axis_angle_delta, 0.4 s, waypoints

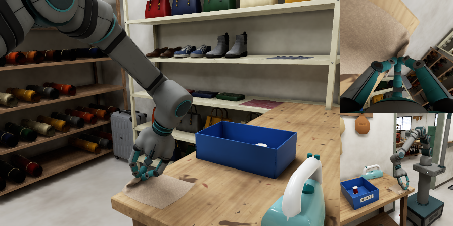R 618 227 32, 0 48 -88, 0 88 48, 0, tips 0 -6 181, 10 7 180, -6 9 181. Camera 36 -379 434, 74 62 -24, 63 -77 -4

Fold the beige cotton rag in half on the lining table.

position: 0.2 -4.4 0.1; rotation: 1.00 0.05 -0.01 11.5; gripper: 0.3; thumb: 0.0 1.7 -1.0; index: -1.8 -1.2 -1.3; middle: 1.7 -1.5 -1.3
